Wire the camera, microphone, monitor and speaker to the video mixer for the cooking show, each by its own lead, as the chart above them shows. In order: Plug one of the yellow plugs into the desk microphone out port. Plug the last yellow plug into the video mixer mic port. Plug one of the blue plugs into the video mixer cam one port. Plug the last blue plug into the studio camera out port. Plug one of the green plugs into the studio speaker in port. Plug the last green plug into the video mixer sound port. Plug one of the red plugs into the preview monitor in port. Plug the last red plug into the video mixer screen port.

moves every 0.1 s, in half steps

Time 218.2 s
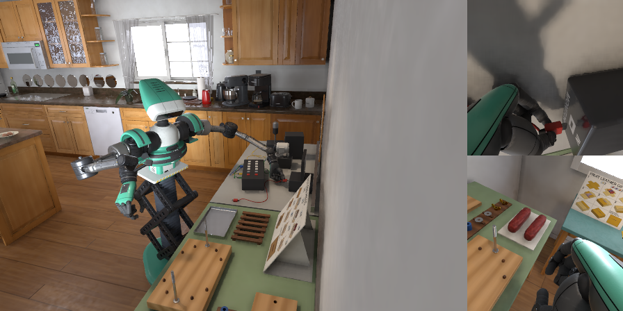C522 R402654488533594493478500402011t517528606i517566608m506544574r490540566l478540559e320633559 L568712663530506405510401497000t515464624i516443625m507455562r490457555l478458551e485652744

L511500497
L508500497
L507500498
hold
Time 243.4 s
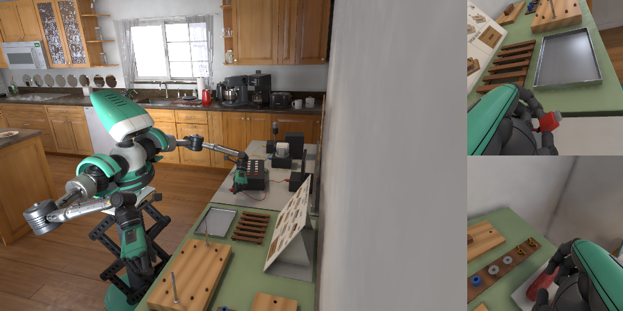C522 R433654421534594504511500401011t517528606i517566608m506544574r490540566l478540559e333634460 L489708623469595494482500598007t518469607i518439609m506455563r490457556l478458551e429652689

L467458521498432493500t501489495i502513493
L471466522500432492500t501488494i503514492
L477476525503432491500t501486493i503515491
L478484526504432493500t501485492i503517490
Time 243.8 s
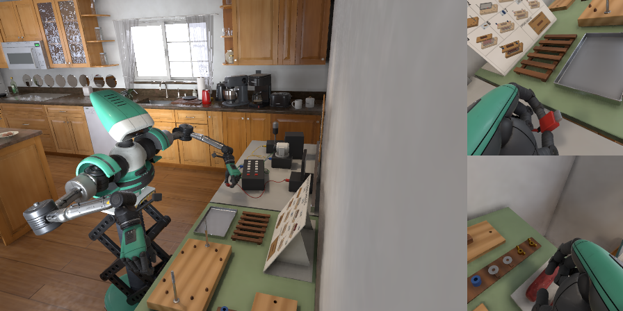C522 R433654421534594504511500401011t517528606i517566608m506544574r490540566l478540559e333634460 L483701628481597482438502578007t518469606i519439609m506455563r490457556l478458551e412639703

L480486527504432493500t501485493
L479486525504434493500
L479488525503434494500t501486493e452462513
L481488526503434494500e458476510
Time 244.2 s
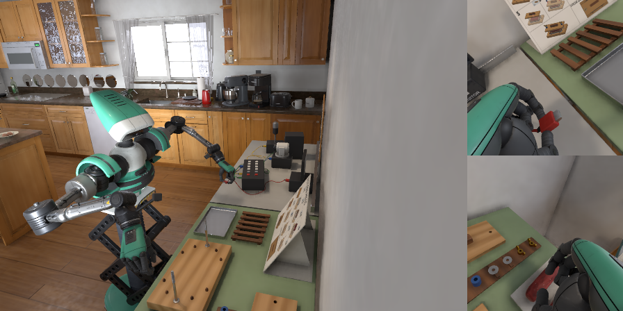C522 R433654421534594504511500401011t517528606i517566608m506544574r490540566l478540559e333634460 L479699633495598480409504542007t518468606i518439609m506455563r490457556l478458551e400628708

L487490529505434494500
L492496531507432496500
L501498534508430497500
L505504535510430498500
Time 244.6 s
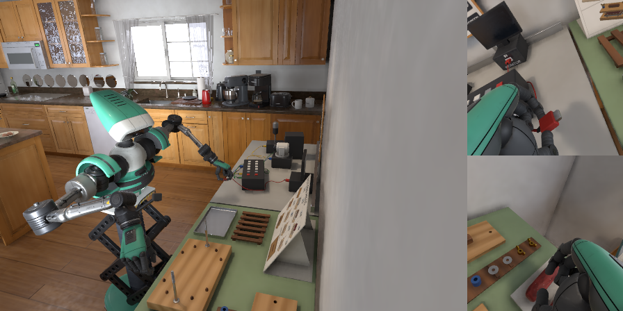C522 R433654421534594504511500401011t517528606i517566608m506544574r490540566l478540559e333634460 L478698639507598484400507496006t518468606i518439609m506455563r490457556l478458551e396627709

L507508534510430498500
L505508532510430501500
L505508535510430501500
L505510535511430503500
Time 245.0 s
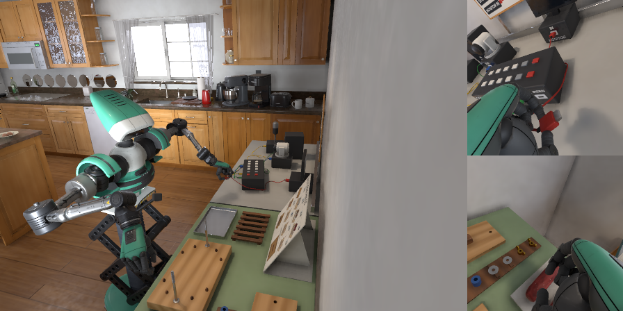C522 R433654421534594504511500401011t517528606i517566608m506544574r490540566l478540559e333634460 L479699646513599495414509450006t518468606i518439609m506455563r490457556l478458551e405633706

L507512537511430503500
L510516537510430504500
L515528539510430504500
L521540539509430505500
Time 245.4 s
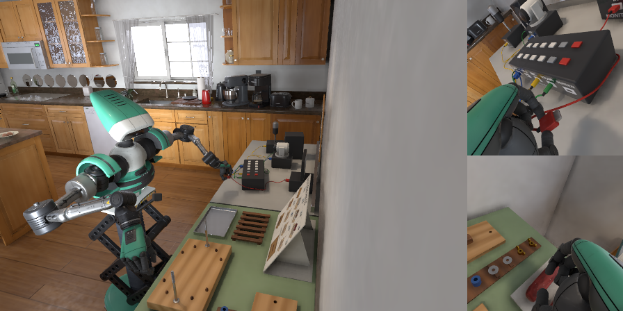C522 R433654421534594504511500401011t517528606i517566608m506544574r490540566l478540559e333634460 L481702654512599507447512416006t518468606i518439609m506455563r490457556l478458551e416643701

L524546536507436507500
L525544532506444508500e544538459
L528540523504460507500t501487494m500500499e537528464
L530534515503476503500t501490496i502514492
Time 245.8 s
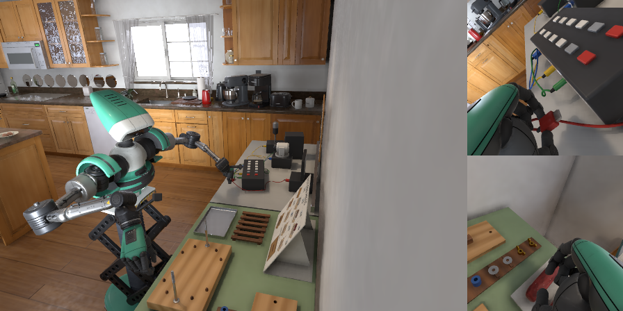C522 R433654421534594504511500401011t517528606i517566608m506544574r490540566l478540559e333634460 L486711661503599514482514403006t518468606i518439609m506455563r490457556l478458551e425651693

L520524508501488501500t501488495i503515491
L509510503t501487494i504517490
hold
Lt502492496i497512493l500500499
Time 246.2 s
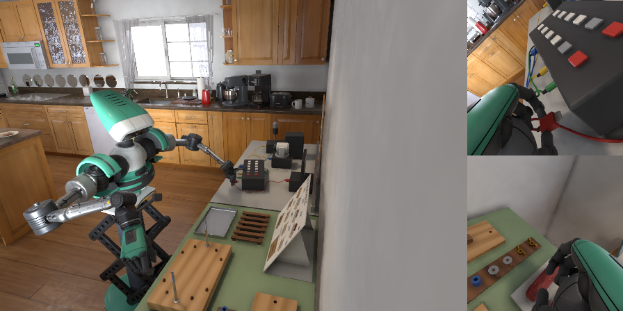C522 R433654421534594504511500401011t517528606i517566608m506544574r490540566l478540559e333634460 L489715662502599514488514402006t518468606i518439609m506455562r490457556l478458551e428653690

Lt501495498i502509495
hold
L508500500500498506500
L520500497502496513500
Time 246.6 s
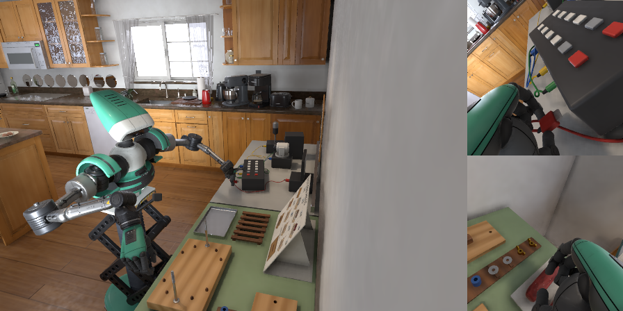C522 R433654421534594504511500401011t517528606i517566608m506544574r490540566l478540559e333634460 L489715662500599514488514402007t519469607i518439608m506455562r490457556l478458550e428653690

L524498495502498513500
L522498494
L517498497500500503500
L513498498
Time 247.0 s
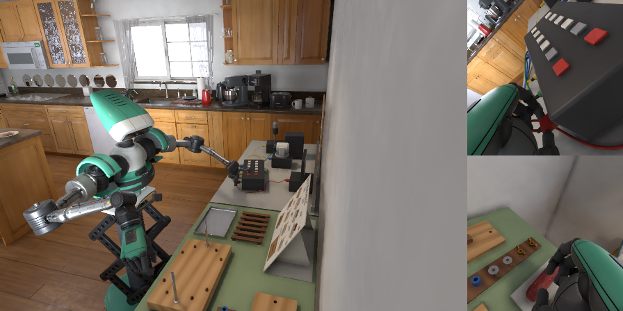C522 R433654421534594504511500401011t517528606i517566608m506544574r490540566l478540559e333634460 L493714661494599515488514402007t519469607i518439608m506455562r490457556l478458550e432655685

L510498498
L508500500
Lt499492496i502511494l500500501
L506500500t500491495i503513493
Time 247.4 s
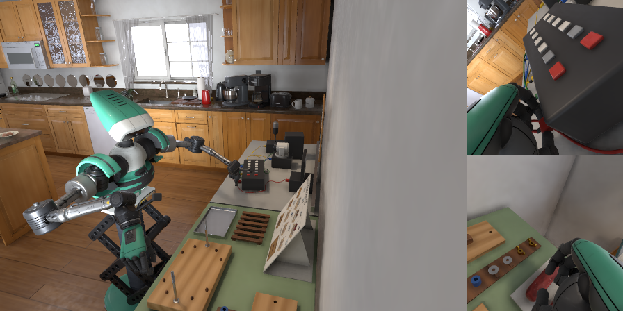C522 R432654421534594504511500401011t517528606i517566608m506544574r490540566l478540559e333634460 L494715661494599515488514402007t518469607i518439609m506455562r490457556l478458550e432655685

Lt501489495i503514492
Lt501488494i503515491l501500500
Lt501486494i502517490
Lt502486493
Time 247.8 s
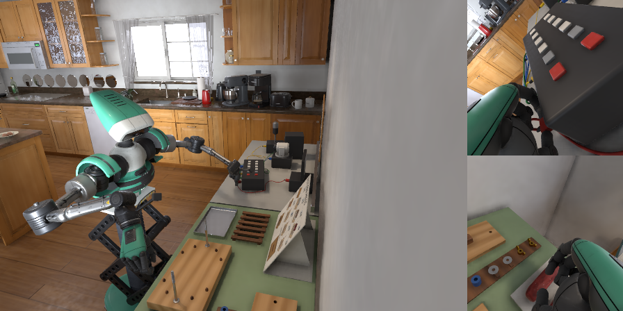C522 R432654421534594504511500401011t517528606i517566608m506544574r490540566l478540559e333634460 L495715662494599515488514402006t518468606i521439609m506455562r490457556l478458551e432655685

Li500518489
hold
L503498494499496499500
L504498493499490499500
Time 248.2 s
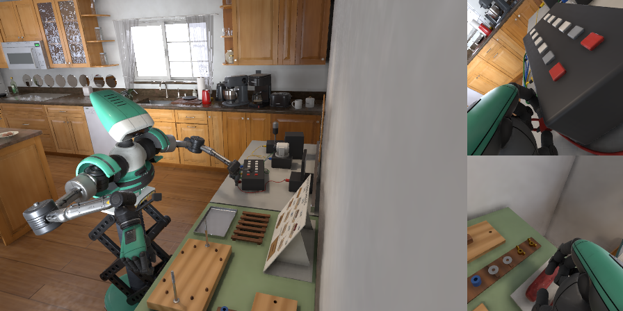C522 R432654421534594504511500401011t517528606i517566608m506544574r490540566l478540559e333634460 L495714662494599515490514402006t518468606i520439609m506455562r490457556l478458551e432655685

L504500493500488500500e514496485
L507500493500488500500e517488485
L508500494506492500500e521480484
L510498495510494498500e524478481
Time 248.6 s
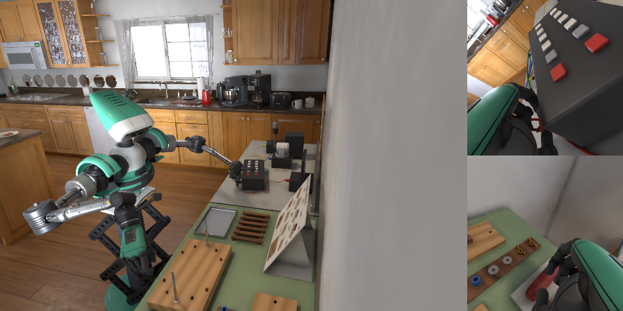C522 R432654421534594504511500401011t517528606i517566608m506544574r490540566l478540559e333634460 L495715661493598516498515401006t518468606i520438609m506455562r490457556l478458551e435654682

L513496498500498500500e514478491
L514496497483498500500
L514498497486498500500
L515500495500498500500t504487494
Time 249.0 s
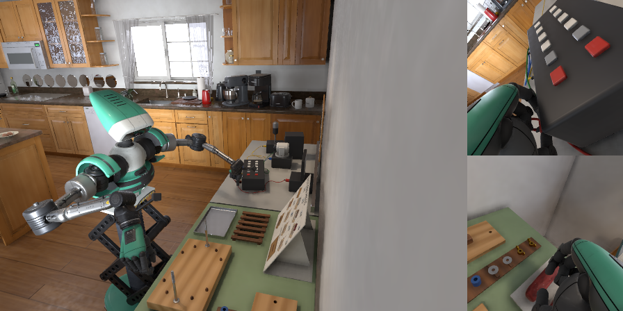C522 R432654421534594504511500401011t517528606i517566608m506544574r490540566l478540559e333634460 L496714661492599511500511401006t517468606i520438609m506455562r490457556l478458551e436650682

L518500495507498498500
L521500495504498498500
L518500495
hold
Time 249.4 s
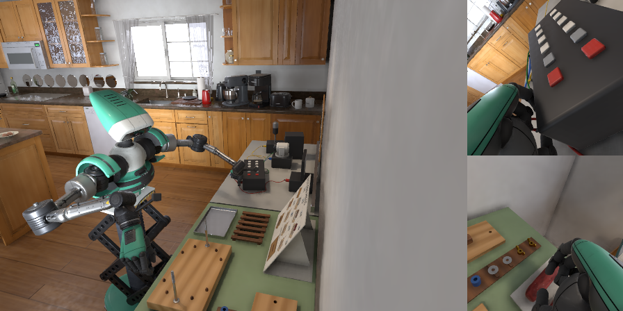C522 R432654421534594504511500401011t517528606i517566608m506544574r490540566l478540559e333634460 L498715660492599514501515401006t517468606i520438609m506455562r490457556l478458551e438651680

hold
hold
L500498497
L493498499
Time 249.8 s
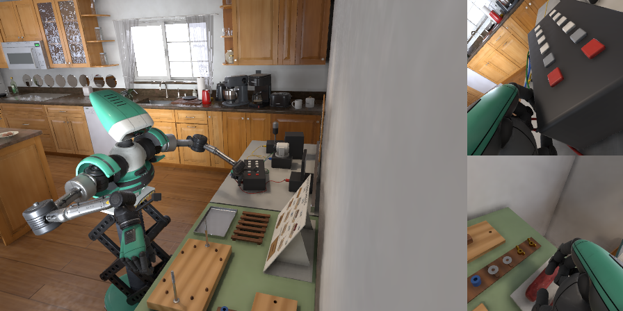C522 R432654421534594504511500401011t517528606i517566608m506544574r490540566l478540559e333634460 L498714660493599514501514401006t517468606i520438609m506455562r490457556l478458551e438651680

L491500497
L493500499
L493500499
hold
